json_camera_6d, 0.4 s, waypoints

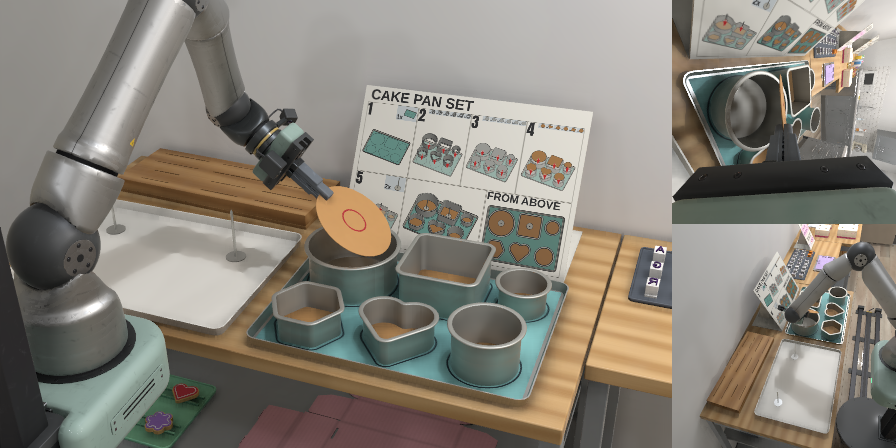R -21 -51 1580, 74 68 -4, 50 -59 -63, 0. Base. Camera 1736, -3 -87 -49
{"arm": {"position": [-0.021, -0.051, 1.580], "rotation": [0.451, -0.448, 0.772, 0.504, -0.586, -0.634], "gripper": 0.000}, "base": [0.000, 0.000, 0.000]}

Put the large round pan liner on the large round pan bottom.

{"arm": {"position": [-0.020, -0.029, 1.593], "rotation": [0.450, -0.448, 0.773, 0.504, -0.587, -0.634], "gripper": 0.000}, "base": [0.000, 0.000, 0.000]}
